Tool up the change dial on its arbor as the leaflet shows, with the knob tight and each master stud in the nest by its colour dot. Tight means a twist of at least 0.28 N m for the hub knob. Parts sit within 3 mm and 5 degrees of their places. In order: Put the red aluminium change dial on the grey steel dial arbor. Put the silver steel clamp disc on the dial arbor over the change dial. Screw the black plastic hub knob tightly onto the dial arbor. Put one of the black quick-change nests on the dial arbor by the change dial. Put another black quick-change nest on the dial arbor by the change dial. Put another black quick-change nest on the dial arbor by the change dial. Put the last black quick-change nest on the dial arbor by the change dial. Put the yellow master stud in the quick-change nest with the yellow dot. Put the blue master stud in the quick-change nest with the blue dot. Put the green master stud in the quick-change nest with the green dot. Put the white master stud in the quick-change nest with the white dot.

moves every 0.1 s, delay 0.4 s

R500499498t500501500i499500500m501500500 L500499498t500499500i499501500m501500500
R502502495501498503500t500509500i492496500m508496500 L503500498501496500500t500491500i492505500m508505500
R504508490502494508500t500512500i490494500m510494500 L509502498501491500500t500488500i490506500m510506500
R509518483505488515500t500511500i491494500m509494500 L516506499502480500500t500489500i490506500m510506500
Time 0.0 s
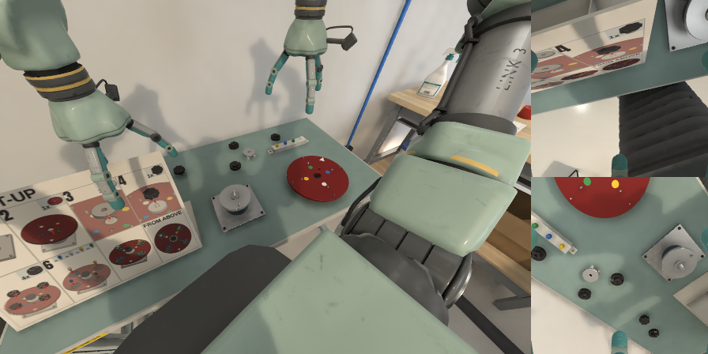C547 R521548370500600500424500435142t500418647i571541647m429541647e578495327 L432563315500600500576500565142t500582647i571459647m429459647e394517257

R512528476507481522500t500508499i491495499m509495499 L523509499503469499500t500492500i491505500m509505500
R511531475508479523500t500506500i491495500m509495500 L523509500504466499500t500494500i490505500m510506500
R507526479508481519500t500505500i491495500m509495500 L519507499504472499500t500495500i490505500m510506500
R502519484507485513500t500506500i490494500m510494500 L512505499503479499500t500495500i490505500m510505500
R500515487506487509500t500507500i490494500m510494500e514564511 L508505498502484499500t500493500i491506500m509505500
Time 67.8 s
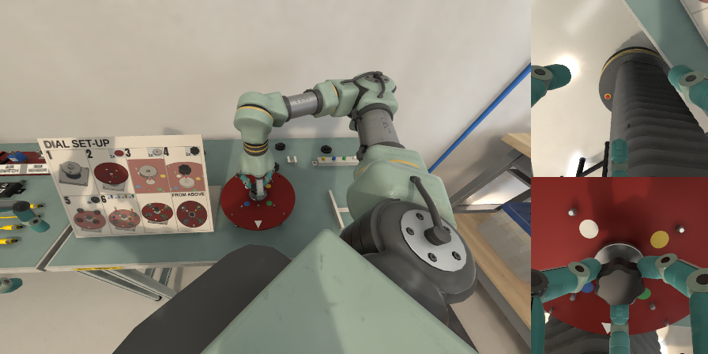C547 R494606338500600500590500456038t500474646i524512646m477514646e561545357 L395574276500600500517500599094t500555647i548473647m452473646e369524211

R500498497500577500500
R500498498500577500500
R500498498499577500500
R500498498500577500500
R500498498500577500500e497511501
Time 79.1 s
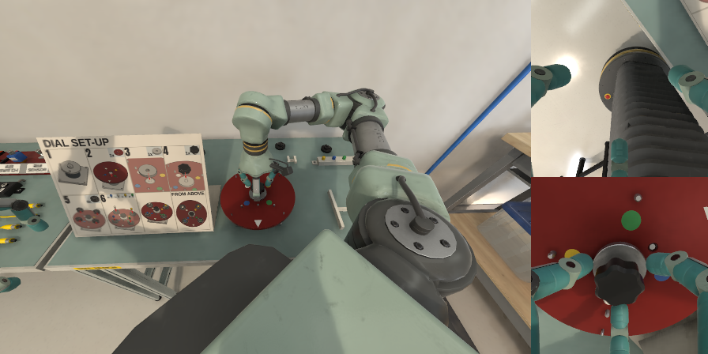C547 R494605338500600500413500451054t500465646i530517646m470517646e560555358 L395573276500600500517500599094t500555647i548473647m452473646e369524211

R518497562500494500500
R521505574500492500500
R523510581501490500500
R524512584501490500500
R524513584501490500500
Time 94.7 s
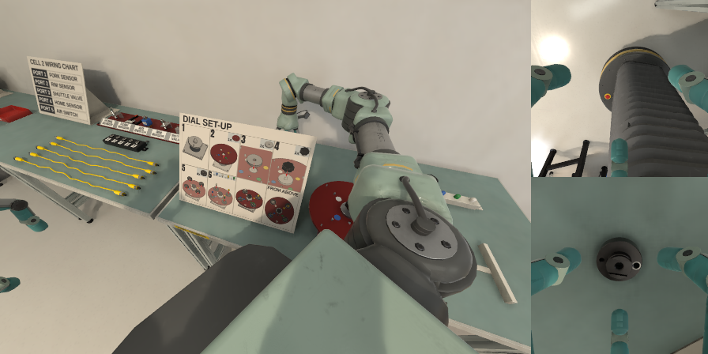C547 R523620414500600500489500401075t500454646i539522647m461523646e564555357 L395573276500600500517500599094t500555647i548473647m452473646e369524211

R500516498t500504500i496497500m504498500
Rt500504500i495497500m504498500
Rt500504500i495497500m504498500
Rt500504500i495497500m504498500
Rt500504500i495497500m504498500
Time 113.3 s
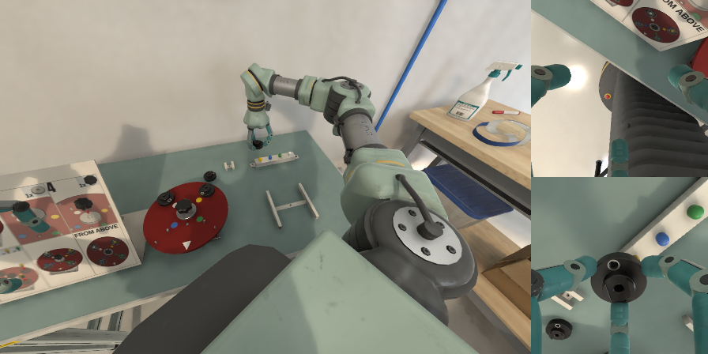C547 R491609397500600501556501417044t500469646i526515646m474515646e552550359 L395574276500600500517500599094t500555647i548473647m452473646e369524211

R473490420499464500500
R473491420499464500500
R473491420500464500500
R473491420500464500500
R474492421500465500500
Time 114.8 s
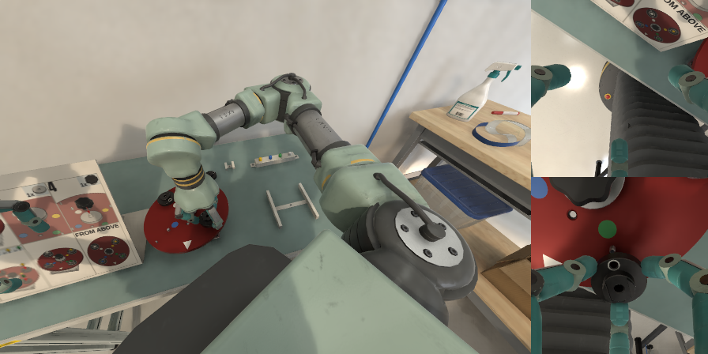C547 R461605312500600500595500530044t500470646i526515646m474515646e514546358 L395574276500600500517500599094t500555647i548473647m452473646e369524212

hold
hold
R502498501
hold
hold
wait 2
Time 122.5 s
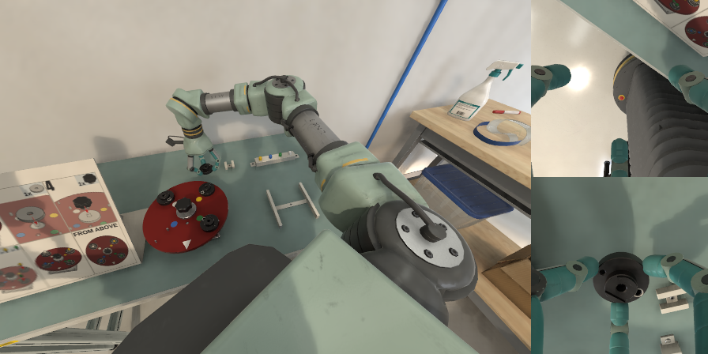C547 R444614370500600501552500585044t500471646i527516647m474515646e513545357 L377573258500600500517500599094t500555647i548473647m452473646e368526189

R490477415499495500500
R486487416500496499500
R482498420500496499500
R480509430500496500500
R480520442499496500500
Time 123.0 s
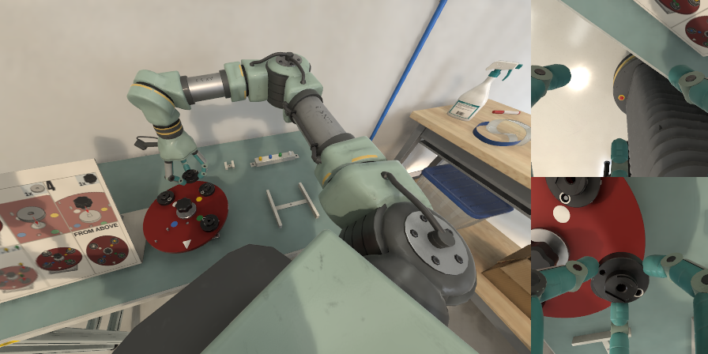C547 R442598345499600501547500588044t500471646i527516647m474515646e511535355 L376573258500600500517500599094t500555647i548473647m452473646e368526189

R485527458
R491529474
R496524487
hold
hold
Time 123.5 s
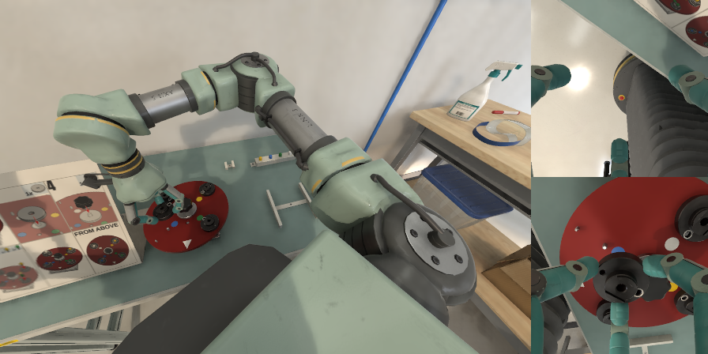C547 R434597310500600501541499591044t500471646i527516647m474515646e493535348 L376573258500600500517500599094t500555647i548473647m452473646e368526190

hold
hold
R501503500500499501500
R501507500
R501510500
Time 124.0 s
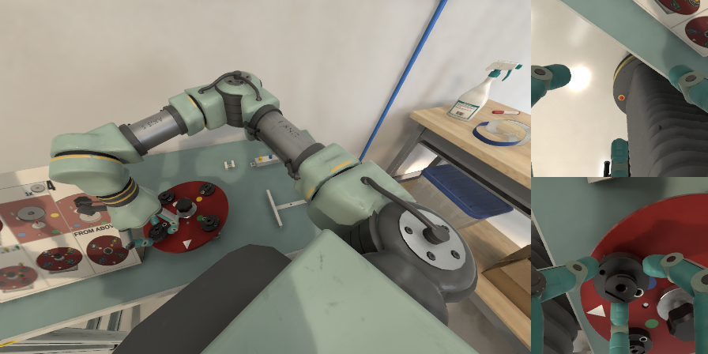C547 R431606303500600500540500592044t500471646i527516647m474515646e487541345 L377573259500600500517500599094t500555647i548473647m452473646e368526190

R501509500
hold
hold
hold
hold
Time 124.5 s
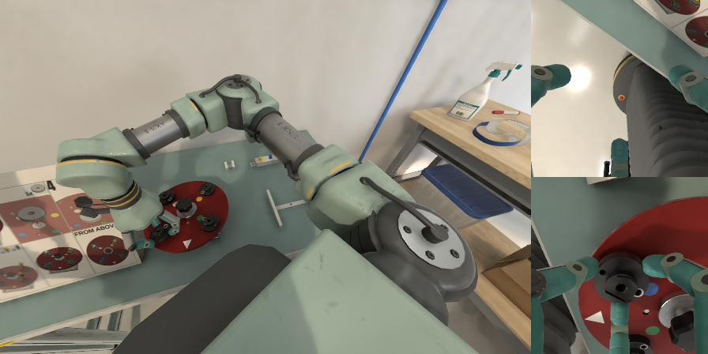C547 R431608303500600500539500592044t500471646i527516647m474515646e487542345 L377573259500600500517500599094t500555647i548473647m452473646e368526190

R502500499t500508498i490493497m510495497
Rt500499500i499500500m501500500
Rt500498500i501501500m499501500
R502499500t500497500i502501500m498501500
Rt500497500i503501500m497501500
Rt500494500i504502500m495503500
hold
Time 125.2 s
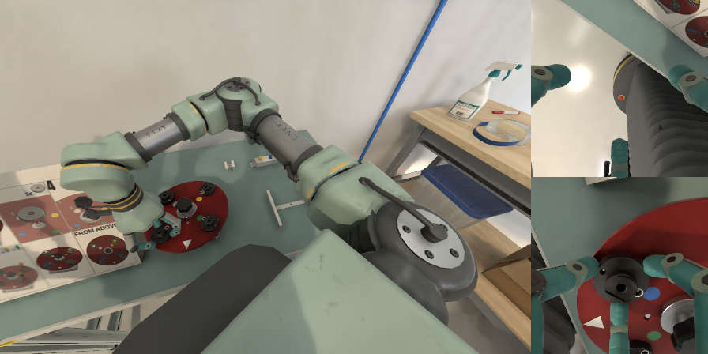C547 R431610303500600500539500592046t500471647i528517647m473515647e487544345 L376573258500600500517500599094t500555647i548473647m452473646e368526190

R501499500
Rt500504500i496497500m504498500
R501494500t500510500i493495500m509495500
R502487500t500502500i496497499m503498499
R505476505500501500500t500507498i490494497m509495497
R510469512500502500500t500511496i483490493m515491494
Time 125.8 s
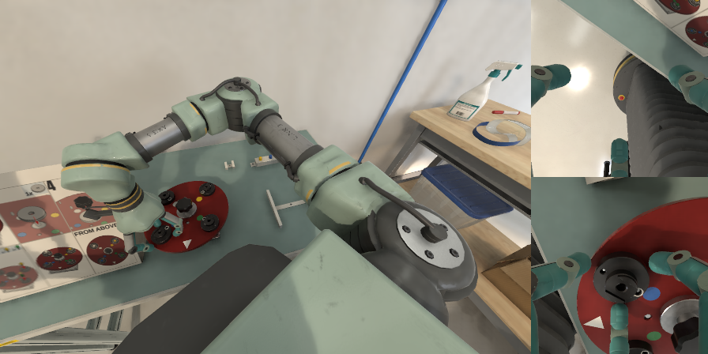C547 R431610303500600500539500592059t500463647i532519647m468519647e487544345 L376573259500600500517500599094t500555647i548473647m452473646e368526190

R520466527500505500500t500517494i480488491m520489492e528482514
R531468542500508500500i485491493e543484521
R540474556500512500500t500495503i506504504m494503504e556489526
R545481564500514500500t500490505i513508507m487507507
R548490568500516500500
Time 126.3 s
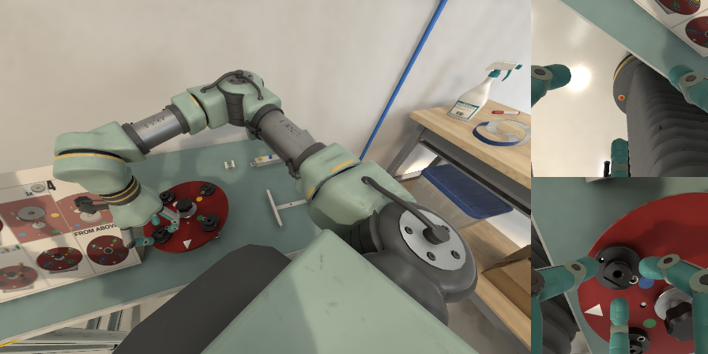C547 R432606304500600500540500592042t500471646i524514646m475514645e489540346 L377573259500600500517500599094t500555647i548473647m452473646e368526190

R549497569500516500500i507504503
R549505569500516500500
R549511568500516499500
R548517568500516499500
R548521567500516500500
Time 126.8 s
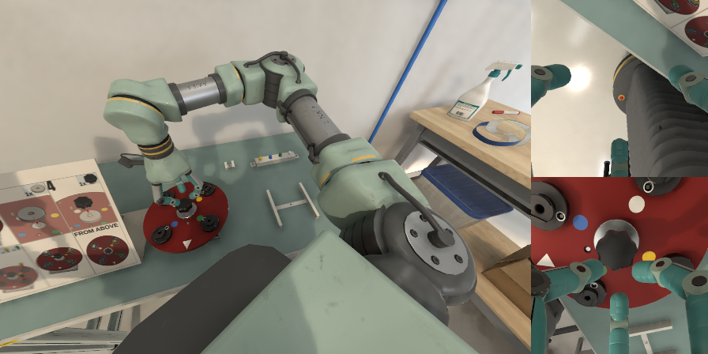C547 R447595326499600500554500584033t500475646i520512645m479512646e511535355 L376573259500600500517500599094t500555647i548473647m452473646e368526190

R548524567501516500500
R548525566501516500500
R547526565501516500500
R546527564500516500500
R543526560500514500500
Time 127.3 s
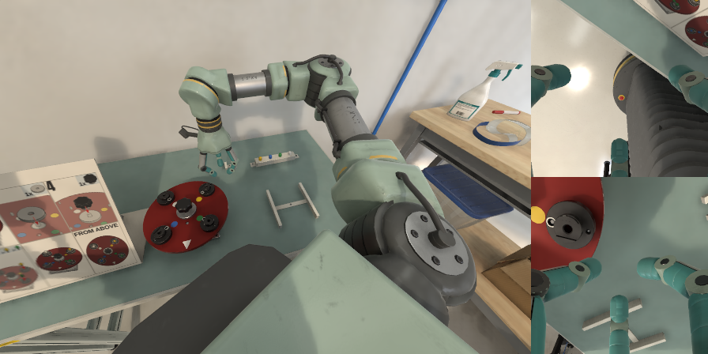C547 R466600355500600500572501569037t500474646i523513647m477513647e537538360 L376573258500600500517500599094t500555647i548473647m452473646e368526189

R539524554501512500500
R531519542
R524514530501504500500
R514507517
R507502508
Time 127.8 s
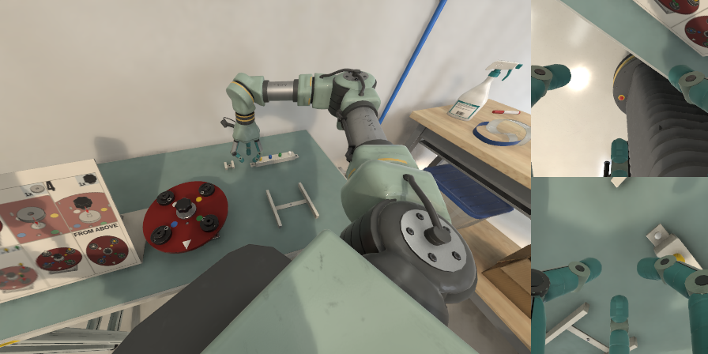C547 R486611382499600499586501551037t500474646i523513647m477513647e553545359 L376573258500600500517500599094t500555647i548473647m452473646e368526189

hold
hold
hold
hold
hold
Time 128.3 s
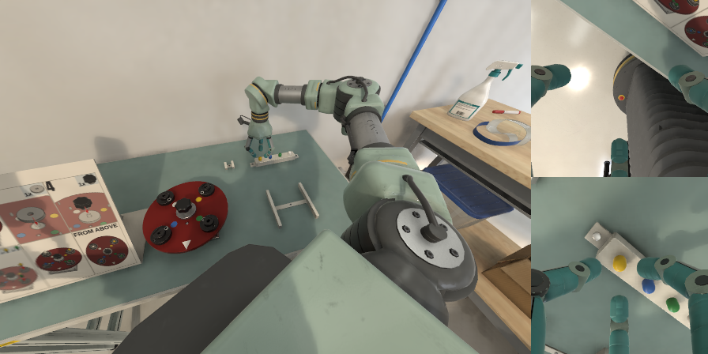C547 R495617394499600500589501545037t500474646i523513647m477513647e556548359 L376573258500600500517500599094t500555647i548473647m452473646e368526189

R499498498
hold
hold
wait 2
R501506498t500505500i496498500m504498500
R501512498500500499500
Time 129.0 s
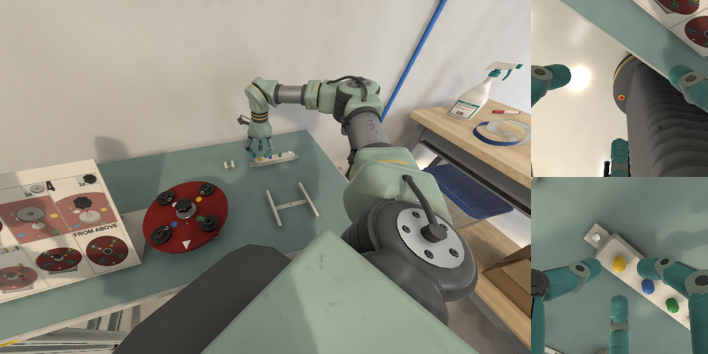C547 R495617394499600500589501545037t500474646i523513647m477513647e556548359 L376573258500600500517500599094t500555647i548473647m452473646e368526189

R501518498i496497500m504498500
R500518499t500505500i496497500m504497500
R500513499i496497500m504498500
Rt500504500i495498500m504497500
Rt500505500i495498500m505498500
Ri495498500m505498500
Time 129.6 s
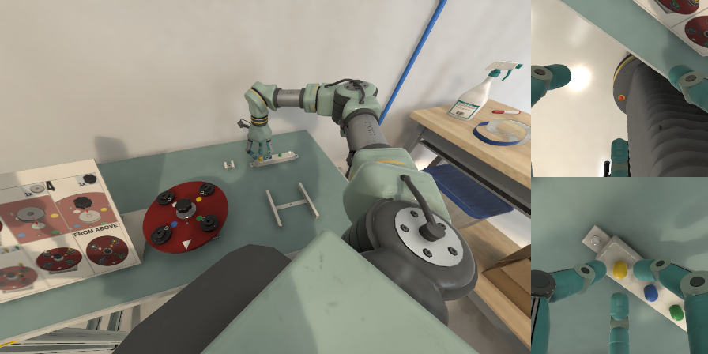C547 R495621394500600500589500545028t500478646i519511647m481511647e555550359 L376573258500600500517500599094t500555647i548473647m452473646e368526189

Rt500504500i495497500m505498500
Rt500505500i495497500m505497500
Rt500501500i500499500m505497500
Rt500502499i497498498m503498498
Rt500506497i491495495m508495495
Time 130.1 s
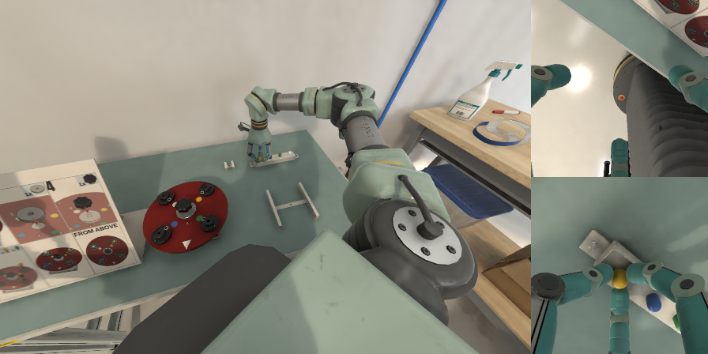C547 R494624394500600500589500545014t500485646i513508647m487508647e555552359 L376573258500600500517500599094t500555647i548473647m452473646e368526189

Rt500510495i485492492m512492492
Rt500508496i489494494m509494495
hold
R501496499
R501489499
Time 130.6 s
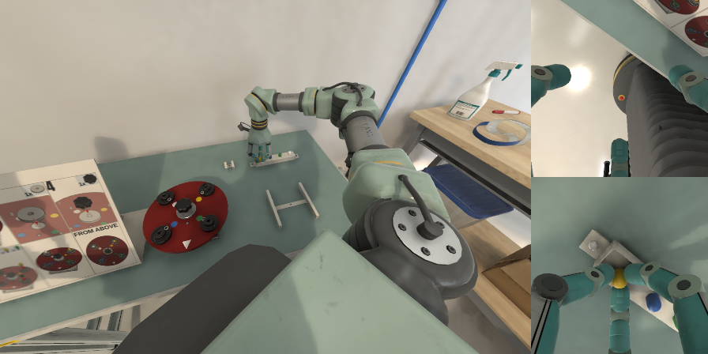C547 R494624394500600500589500545010t500486647i512507647m490506647e555552359 L376573258500600500517500599094t500555647i548473647m452473646e368526189

R500477498
R499461497
R496452493
R492448488
R485454479
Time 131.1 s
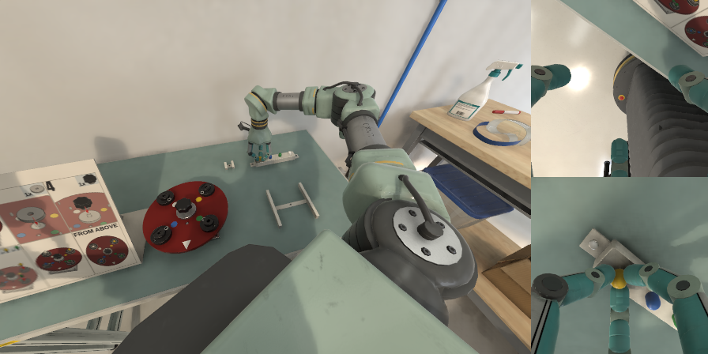C547 R495622394500600500589500545010t500487646i511507647m490506647e555551359 L376573258500600500517500599094t500555647i548473647m452473646e368526189

R477463470
R468473458
R458480446
R452484437
R448485432
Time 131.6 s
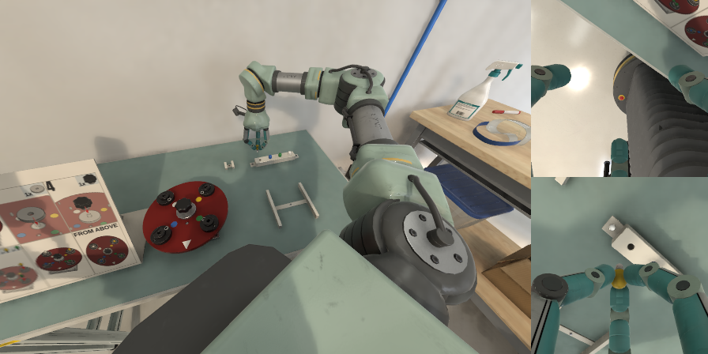C547 R491604390500600500589500545010t500487646i511507647m490506647e555543359 L376573258500600500517500599094t500555647i548473647m452473646e368526189

R447486431
R447487431
R451490435
R457495443i491493495m509496495
R467503456
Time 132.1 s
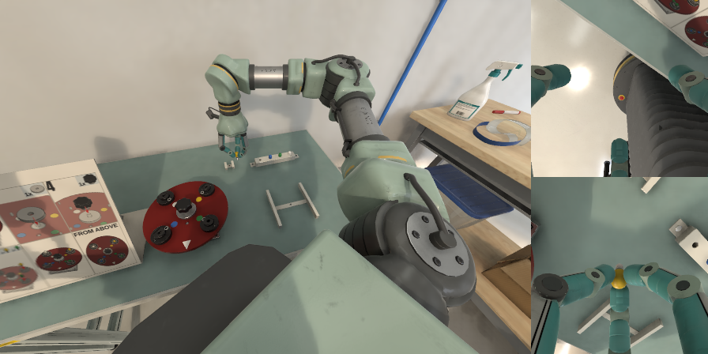C547 R473597367500600500589500545010t500487646i511507647m490506647e545538359 L376573258500600500517500599094t500555647i548473647m452473646e368526189

R479511471
R490514484
hold
hold
R501500499
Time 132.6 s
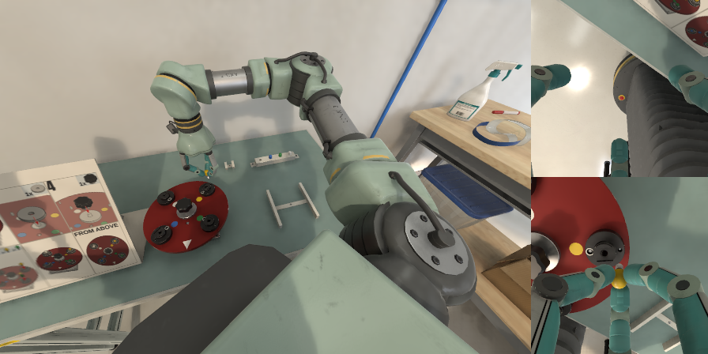C547 R454595344501600500589499545010t500487646i511506647m490507646e524536359 L376573258500600500517500599094t500555647i548473647m452473646e368526190

hold
hold
Ri490494494m507495495
hold
R502499501
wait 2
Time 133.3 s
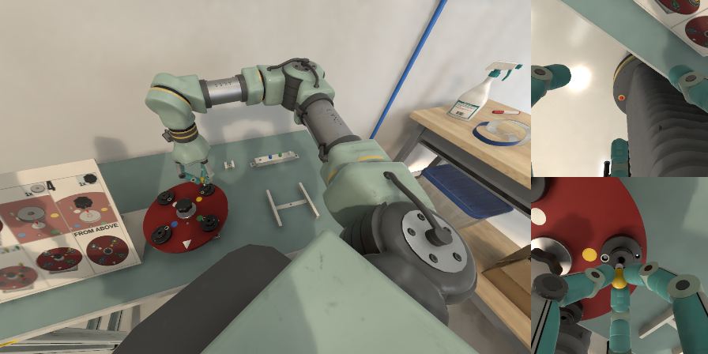C547 R452598341500600500589500545010t500487646i512506647m490507646e521539358 L376573258500600500517500599094t500555647i548473647m452473646e368526190

hold
R502503500
R502507500
R502511500
R501513500
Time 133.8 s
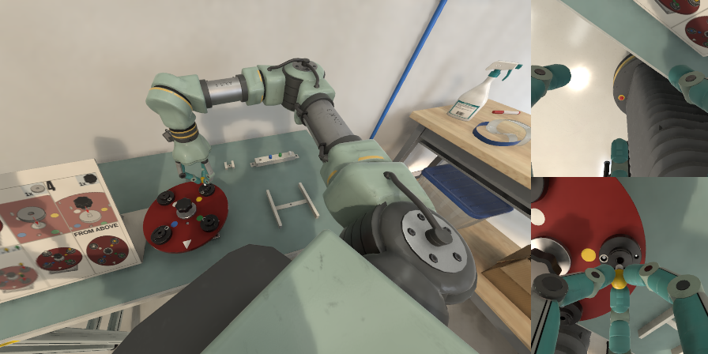C547 R452598341500600500589500545010t500487646i511506646m490506646e521539358 L376573258500600500517500599094t500555647i548473647m452473646e368526189

R501512499
R501510499
hold
hold
hold
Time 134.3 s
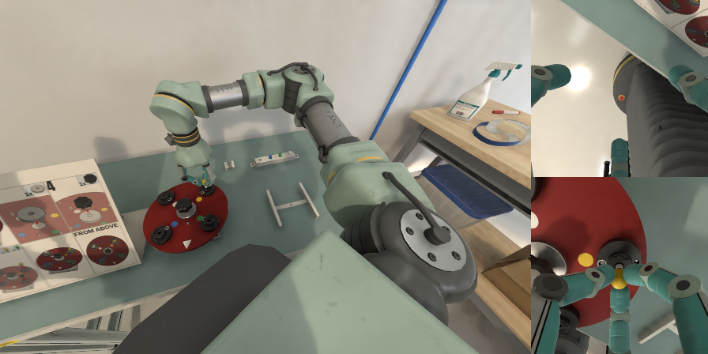C547 R453602342500600500589500545010t500487646i511506646m490506646e521541359 L376573258500600500517500599094t500555647i548473647m452473646e368526189

Rt500508495m508495496
hold
Rt501509496i489493494
Rt500507497i492495496m506496497
R501500500t500502499i497498499m502499499
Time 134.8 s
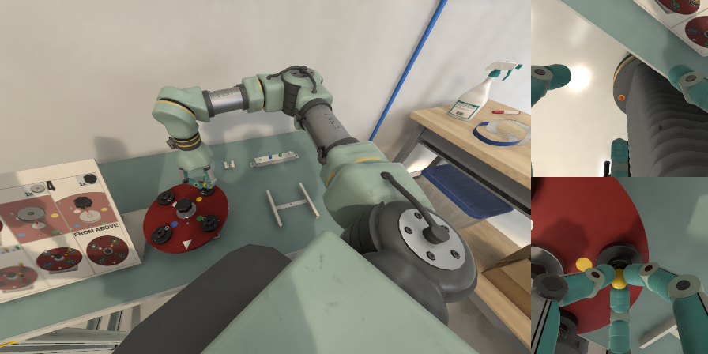C547 R453604342500600500589500545010t500487646i511506646m490506646e521543359 L376573258500600500517500599094t500555647i548473647m452473646e368526189

Rt500499500i501500500m499500500
Rt500498500i502501500m498501500
Rt500497500i503502500m497502500
Rt500496500i504502500m496502500
Ri504502500
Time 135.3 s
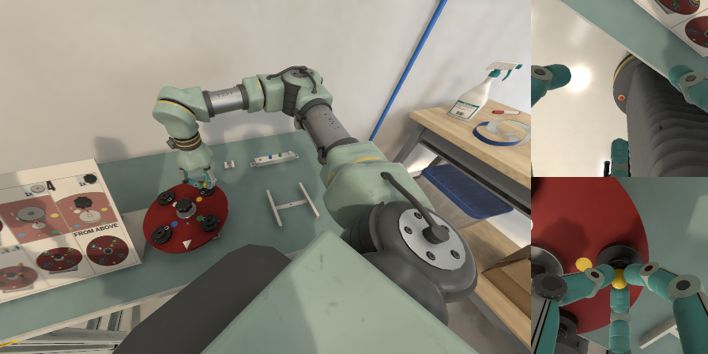C547 R453604342500600500589500545011t500486646i512507647m489507646e521543359 L376573258500600500517500599094t500555647i548473647m452473646e368526189

Ri504502500m497502500
R502499499t500499500i502501500
R502496499t500493500i507504500m493504500
R502490499t500493500m493504500
R502482501t500494500
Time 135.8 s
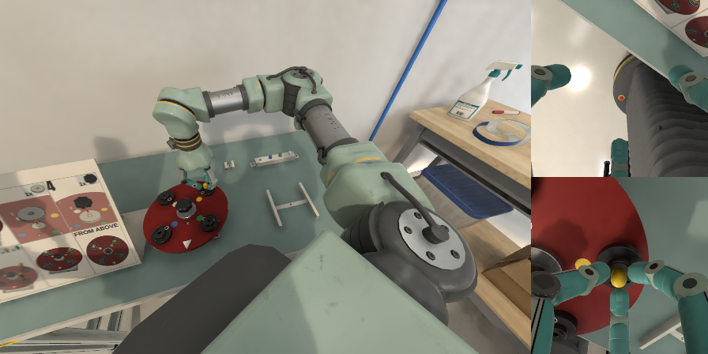C547 R453605342500600500589500545020t500481646i515509647m485509646e521543359 L376573258500600500517500599094t500555647i548473647m452473646e368526189

R505474503500501501500
R511473511500503501500
R521478520500505500500
R533488533500508500500
R543498544500511500500
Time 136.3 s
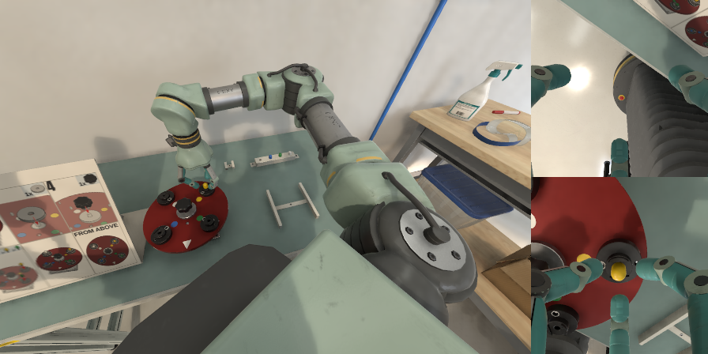C547 R453602342500600500589500545036t500474646i522513647m478513646e521542359 L376573258500600500517500599094t500555647i548473647m452473646e368526189

R551505552500513500500
R555509556500515500500
R556511558500515500500
R556511558500516500500
R556512558500515499500
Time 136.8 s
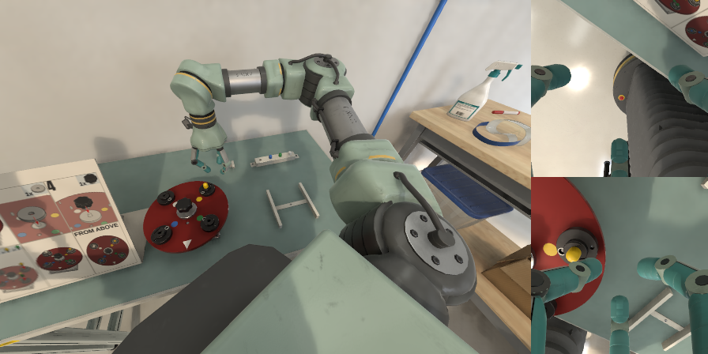C547 R464595353499600500593501536037t500474646i523513647m477513646e532537360 L376573258500600500517500599094t500555647i548473647m452473646e368526190

R556512557501516499500
R553513555501515499500
R549515549501514500500
R540521540501511500500
R530527530501509500500
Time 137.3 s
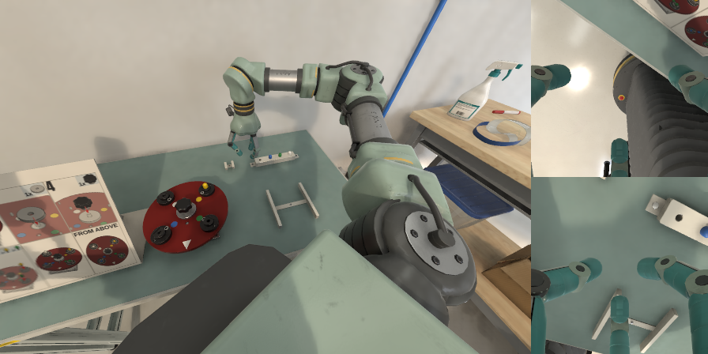C547 R486600377500600499599501515037t500474646i523513647m477513646e553541359 L376573258500600500517500599094t500555647i548473647m452473646e368526189

R520531519501507500500
R511529510
R505522504
R502512501
hold
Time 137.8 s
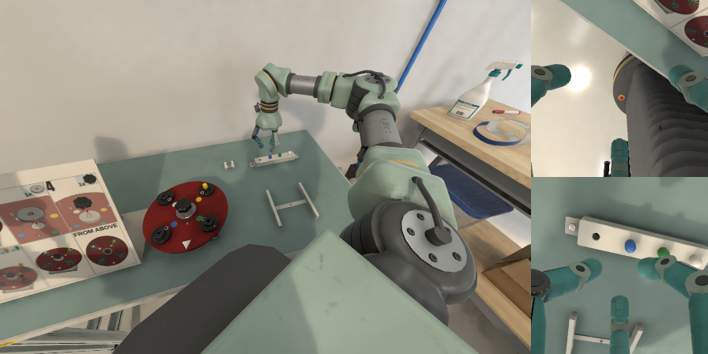C547 R504609395500600500600500498037t500474646i523513647m477513646e563546357 L376573258500600500517500599094t500555647i548473647m452473646e367526189

hold
hold
hold
hold
R500499498
